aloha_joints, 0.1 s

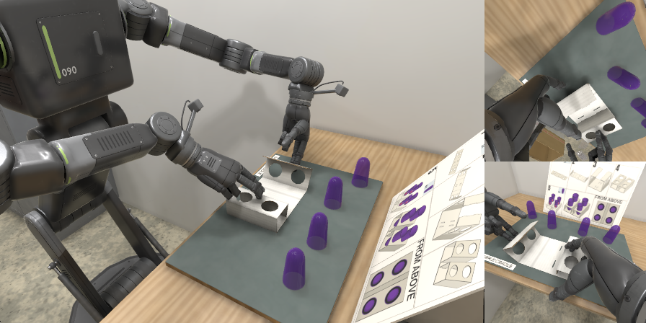R joints 67 25 -96 107 -159 57 -68, 449 62 922, 4 50 -86, 100 0 4, 96, tips 15 -12 123, 24 106 124, 6 107 126, -10 40 66, -22 39 60. L joints 53 45 -52 79 84 -84 114, 508 223 936, 0 -87 -50, 0 -50 87, 96, tips 15 12 123, 24 -104 125, 7 -107 126, -10 -41 66, -21 -39 60. Torso joints 369. Base. Camera 789 -456 1359, -46 73 -52, 85 52 -3
[0.927, 0.792, -0.912, 1.379, 1.473, -1.471, 1.983, 1.00, 0.015, 0.012, 0.123, 0.024, -0.104, 0.125, 0.007, -0.107, 0.126, -0.010, -0.041, 0.066, -0.021, -0.039, 0.060, 1.174, 0.443, -1.670, 1.866, -2.783, 0.987, -1.195, 1.00, 0.015, -0.012, 0.123, 0.024, 0.106, 0.124, 0.006, 0.107, 0.126, -0.010, 0.040, 0.066, -0.022, 0.039, 0.060, 0.369, 0.000, 0.000, 0.000]

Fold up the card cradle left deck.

[0.916, 0.769, -0.921, 1.376, 1.455, -1.452, 1.997, 1.00, 0.015, 0.012, 0.123, 0.023, -0.105, 0.125, 0.007, -0.106, 0.126, -0.010, -0.041, 0.066, -0.022, -0.039, 0.060, 1.173, 0.435, -1.677, 1.843, -2.738, 0.972, -1.207, 1.00, 0.015, -0.012, 0.123, 0.023, 0.106, 0.124, 0.001, 0.101, 0.127, -0.010, 0.040, 0.067, -0.021, 0.039, 0.060, 0.369, 0.000, 0.000, 0.000]
